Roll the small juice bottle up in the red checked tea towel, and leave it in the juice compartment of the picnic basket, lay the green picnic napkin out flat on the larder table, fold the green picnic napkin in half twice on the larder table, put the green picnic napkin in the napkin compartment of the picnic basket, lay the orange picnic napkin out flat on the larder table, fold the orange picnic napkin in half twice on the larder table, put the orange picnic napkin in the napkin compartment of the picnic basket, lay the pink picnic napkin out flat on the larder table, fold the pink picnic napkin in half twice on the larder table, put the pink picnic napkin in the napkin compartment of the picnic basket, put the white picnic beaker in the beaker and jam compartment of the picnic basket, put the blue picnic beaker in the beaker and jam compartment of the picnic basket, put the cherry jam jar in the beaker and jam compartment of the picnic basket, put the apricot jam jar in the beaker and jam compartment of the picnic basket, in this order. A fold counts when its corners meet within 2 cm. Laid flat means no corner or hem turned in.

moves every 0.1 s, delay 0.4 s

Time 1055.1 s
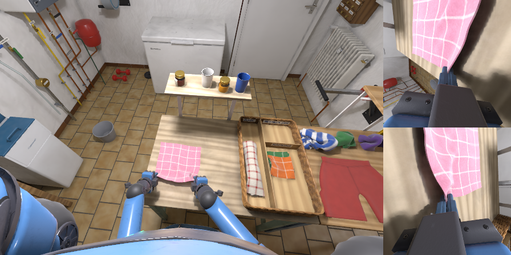C553 R506723331481575563509437577006e562652232 L451722337514578562492563423002e450648226 E506554

hold
hold
hold
hold
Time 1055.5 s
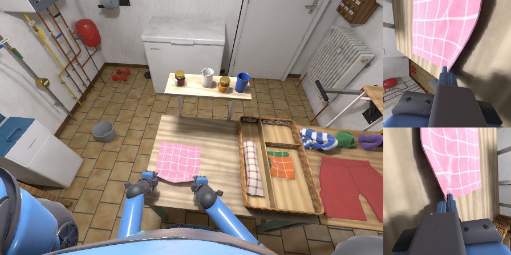C553 R506723331481575563509437577006e562652232 L451722337514578562492563423002e450648226 E506554

hold
hold
hold
hold
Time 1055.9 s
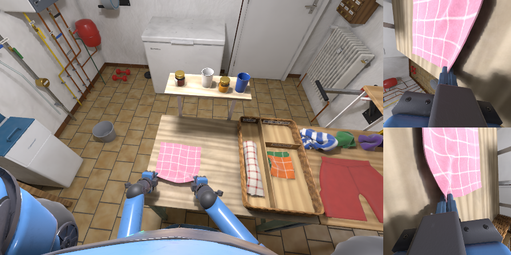C553 R506723331481575563509437577006e562652232 L451722337514578562492563423002e450648226 E506554

hold
hold
hold
R501500499
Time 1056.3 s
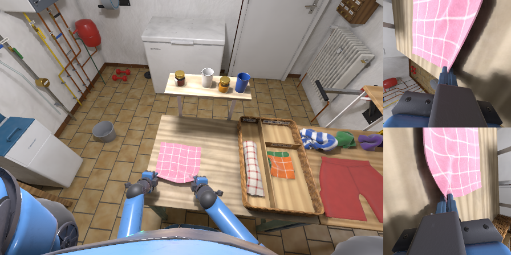C553 R506723331481575563509437577006e562652232 L451722337514578562492563423002e450648226 E506554

R502500499 L499500499
R503500499
R504501499 L500501498
R505501499 L500501498
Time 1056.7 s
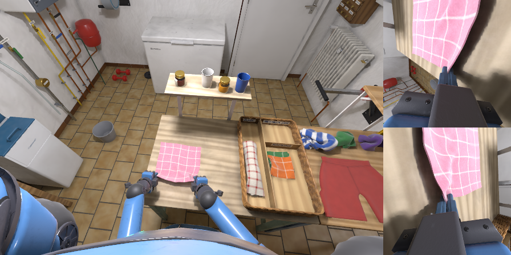C553 R506723331481575563509437577006e562652232 L451722337514578562492563423002e450648226 E506554

R505500499
R503500499 L500500499
hold
R501500500
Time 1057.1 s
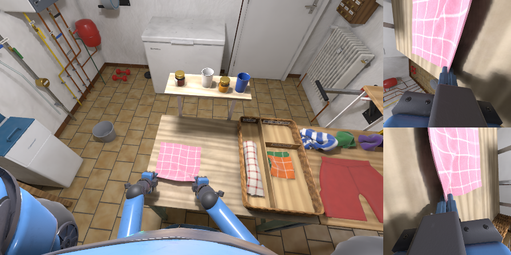C553 R507723330481575563509437577006e562652232 L451722336514578562492563423002e450648226 E506554

hold
hold
hold
hold
hold
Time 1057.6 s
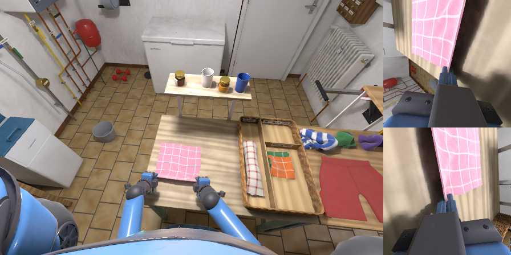C553 R509723330481575563509437577006e563651231 L451722336514578562492563423002e450648226 E506554

hold
hold
hold
hold
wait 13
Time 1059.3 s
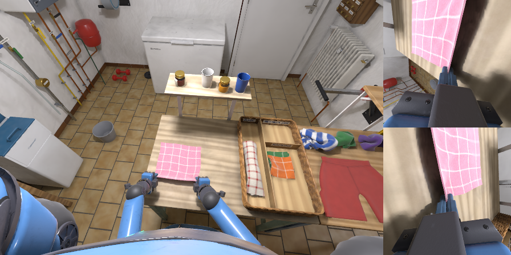C553 R509723330481575563509437577006e563651231 L451722336514578562492563423002e450648226 E506554

hold
hold
hold
hold
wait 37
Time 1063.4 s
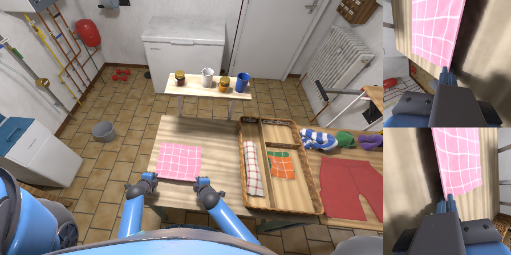C553 R509723330481575563509437577006e563651231 L451722336514578562492563423002e450648226 E506554

hold
hold
hold
hold
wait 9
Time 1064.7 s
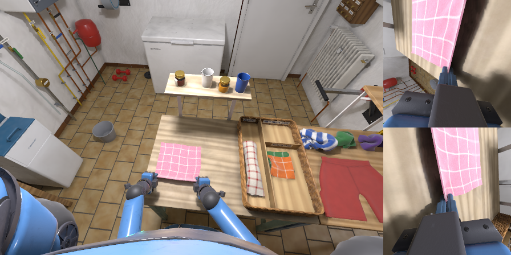C553 R509723330481575563509437577006e563651231 L451722336514578562492563423002e450648226 E506554

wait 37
R500500500500500500514 L500500500500500500514
R500500500500500500512 L500500500500500500513
hold
hold
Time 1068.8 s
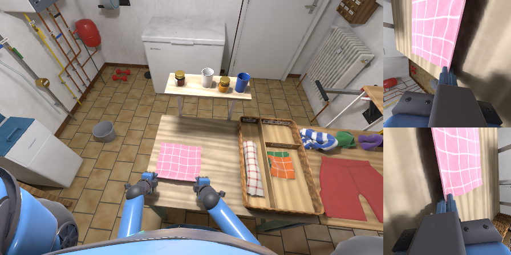C553 R509723330481575563509437577006e563651231 L451722336514578562492563423002e450648226 E506554

hold
hold
hold
hold
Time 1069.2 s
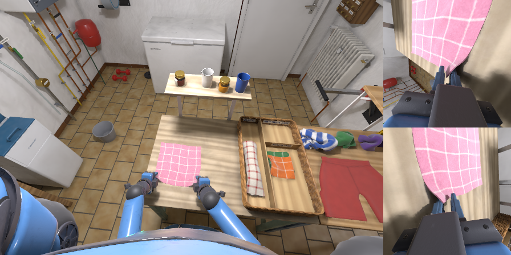C553 R509723330481575563509437577018e563651231 L451723336514578562492563423015e450648226 E506554

hold
R500499499 L499500500
hold
R502499497 L497500499
R504499496 L494500499499500500500
R507498494 L491499498497501500500
R509497491 L489498498496501501500
R510497491 L488498499496500501500
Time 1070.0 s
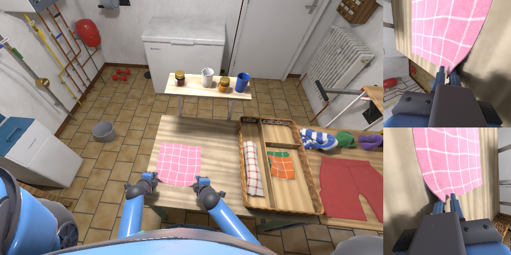C553 R509723330481575563509437577018e563651230 L451723336514578562492563423015e451648226 E506554

R510495493 L488498500496499501500
R511493495 L488497500495499501500
R511492496 L488495500494500501500
R510494497 L489495500495500501500
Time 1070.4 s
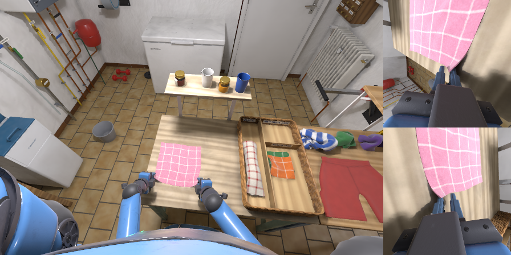C553 R512722327481575563509437577018e565651227 L447722335514580558491560420015e452648227 E506554

R507495498 L492497500496499501500
R505497498 L496499500
L498499500499500501500
hold
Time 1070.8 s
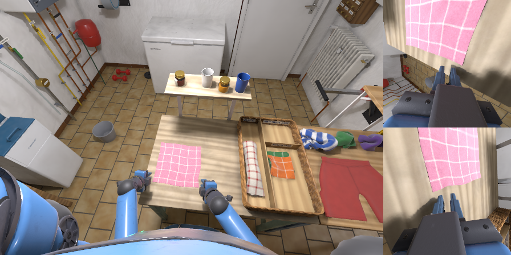C553 R516720324481575563509437577018e567649222 L442721335513584552490554416015e454649230 E506554

R500499500
hold
hold
hold
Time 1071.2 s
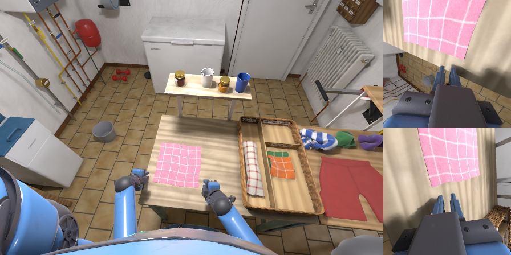C553 R519718323481575563509437577018e567649220 L439720335511586549490550414015e454649232 E506554

hold
R500500500500500499538 L500500500500500500540
R499500501499500499500 L500499500499500500540
R499499504497501499500 L501498503498500501540
R499498507495502499500 L502497507496499501536
R497497511491502498500 L502497510494499502500
R496497515488502497500 L503496512492499503500
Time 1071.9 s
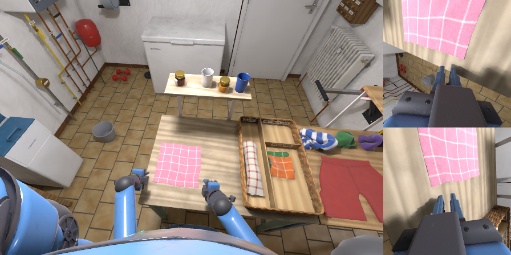C553 R519718323481575563509437577018e567649220 L439720335511586549490550414015e454649232 E506554

R497497517486503496500 L505496514491499503500
R497498517486503496500 L506496515490499503500
R495500518485502496500 L508498516489500502500
R494502519485502496500 L510501517489500502500
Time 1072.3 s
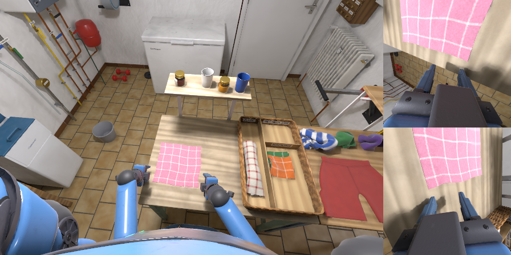C553 R518717328485582555509446583056e564650225 L440719339508590543490543411056e451650236 E506554

R493504520486501497500 L510503517489500502500
R493506519487501497500 L509505516490500501500
R493506518488501497500 L510505516491500500500
R494506518488501497500 L510505515490500501500
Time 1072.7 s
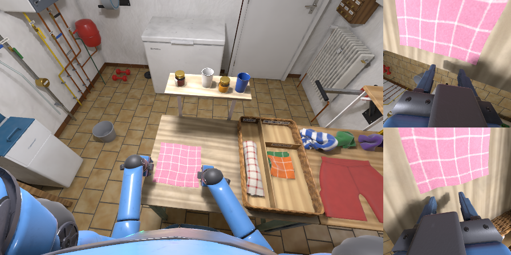C553 R516717335491593536510465593056e556653240 L444718346504596528489529405056e448652248 E506554

R495506517488501497500 L510505515490500501500
R495505515489501497500 L509505514492500501500
R496504512492501498500 L507504510494500500500
R497503509495500498500 L506502507496500500500
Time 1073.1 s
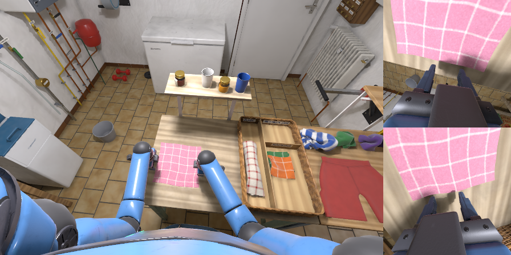C553 R513720345497599515511486598056e546650263 L449720354501599511489511401056e447652268 E506554

R498502504497500499500 L504500503497500500500
L502500500
hold
R500499500500500500500
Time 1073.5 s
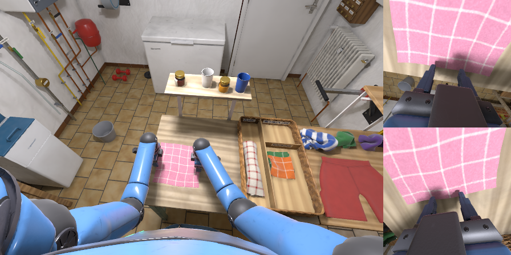C554 R511723349500600502512498599056e541646274 L452722358500600502489502401056e448650277 E506554

R500500500
hold
hold
hold
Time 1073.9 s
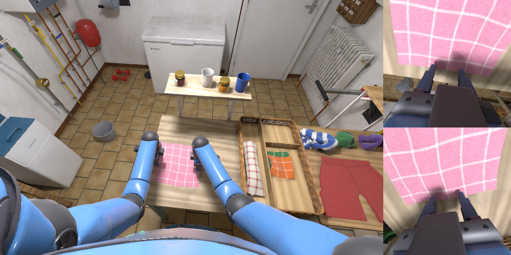C553 R511723351500600500512499599056e540644279 L453722359500600500489500401056e449649280 E506554

L500500500
R500502500 L500502500
R500504500 L501504500
R500506500 L501505499
R500507501 L501505500
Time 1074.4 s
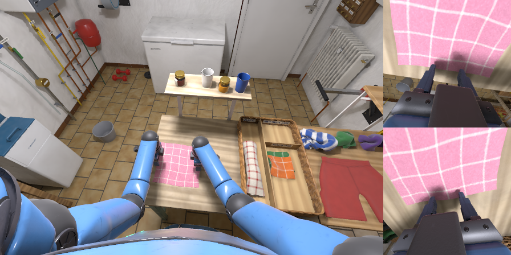C553 R511723351500600500512500599056e540644278 L453722359500600500489500401056e449649280 E506554

R500506501 L501505500
R500505500 L501504500
hold
R501501500
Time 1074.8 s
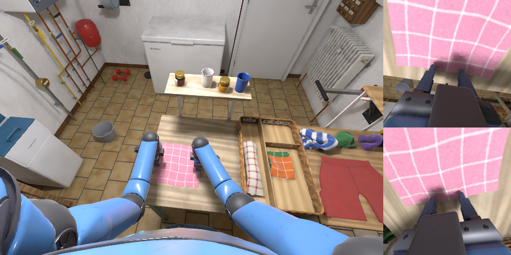C553 R511725351500600500512500599056e540644279 L453724359500600500489500401056e449649281 E506554

L500500500
hold
hold
R500497499 L500500499
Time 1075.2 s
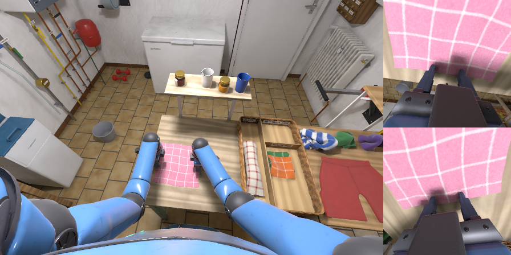C553 R511727351500600500512500599056e539643280 L453726359500600500489500401056e449649281 E506554

R500495498 L500501499
hold
R500499499
hold
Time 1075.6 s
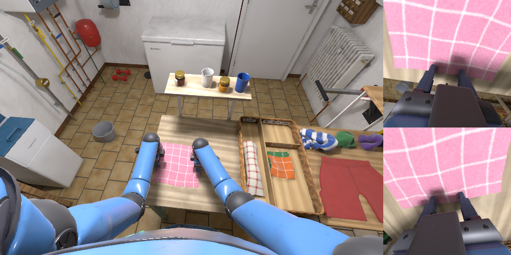C553 R511727351500600500512500599056e539643280 L453726359500600500489500401056e449649281 E506554

hold
hold
R500503500 L500503500
R500505500 L500505499
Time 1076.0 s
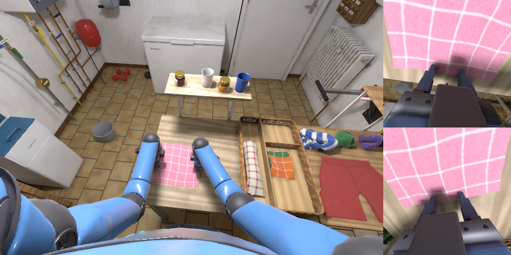C553 R511726350500600500512499599056e540644279 L453726359500600500489500401056e449649281 E506554

R500505500 L500505499
R500504500 L500505500
R500504500
R500504500 L500504499
R500504500499500500500 L500503500
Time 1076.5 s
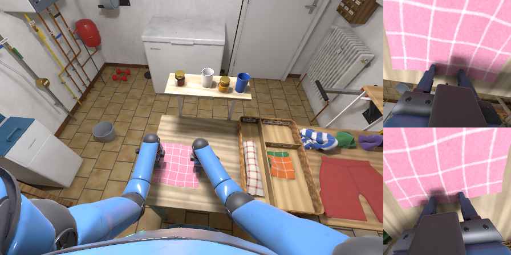C553 R511727351500600500512499599056e539643280 L453727359500600500489500401056e449649281 E506554

hold
R500504500 L500504500
hold
hold
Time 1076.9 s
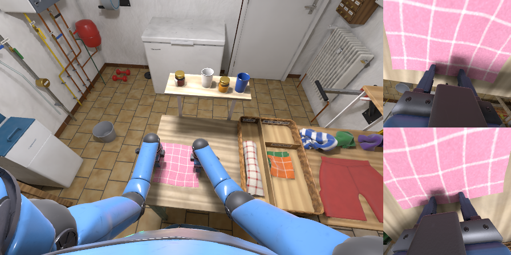C553 R511728351500600500511500599056e539643281 L453727359500600500489500401056e449649282 E506554

R500504500500500500493 L500504500500500500493
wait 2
R500503500500500500504 L500503500500500500504
R500503500500500500504 L500503500500500500504
R500503500500500500504 L500504500500500500504
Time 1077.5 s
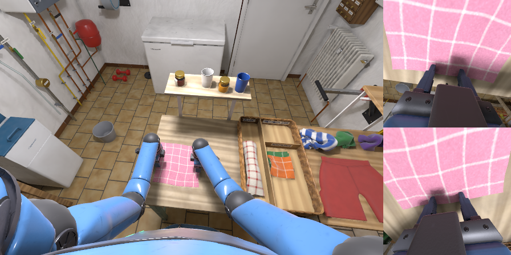C553 R511728351500600500511500599056e539643281 L453727359500600500489500401056e449649282 E506554

R500504500
R500504500500500500504 L500503499
L500503499500500500493
R500503500500500500493 L500504500
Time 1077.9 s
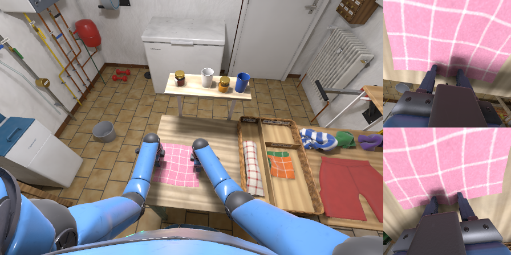C553 R511728351500600500511500599049e539643281 L453727359500600500489500401050e449649282 E506554

L500504500500500500493
R501504500500500500493
L500503500500500500493
R500504500499500499493
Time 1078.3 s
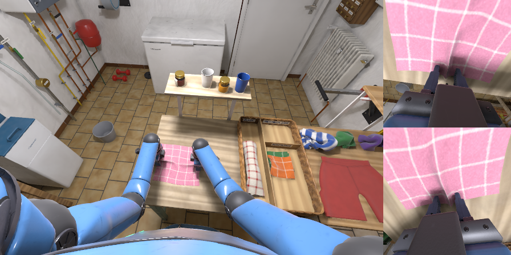C553 R511728351500600500511500599038e539643281 L453727359500600500489500401037e449649282 E506554

L500504500500500500493
R501504500500500500493
L500504500500500500493
R501503499500500500496
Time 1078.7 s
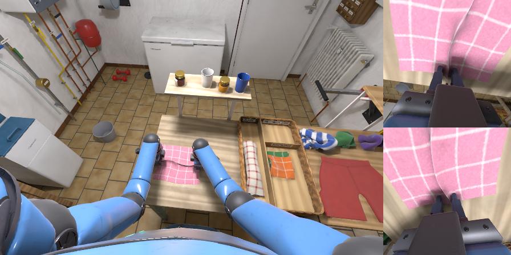C553 R511728351500600500511500599024e539643281 L453727359500600500489500401023e449649282 E506554

L500504501500500500496
R500504500499500500497
L499503500500500500497
hold
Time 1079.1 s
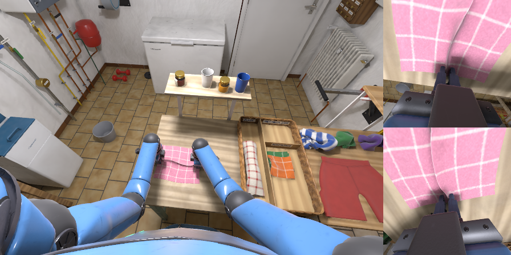C553 R511728351500600500511500599011e539643281 L453727359500600500489500401011e449649282 E506554

L500504499
hold
R501504500500500500504
L500504499499500500504
